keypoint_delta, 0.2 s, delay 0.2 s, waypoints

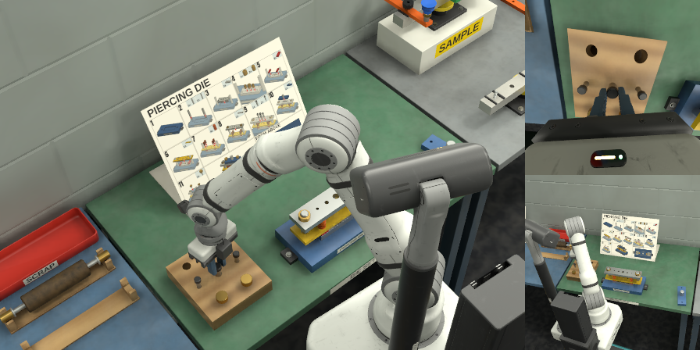R -175 1479 985, 0 100 0, 65 0 76, 21. Base. Camera 1556, -4 76 65, 100 5 0

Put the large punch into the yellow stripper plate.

R502464502506499505496499494 B499500500
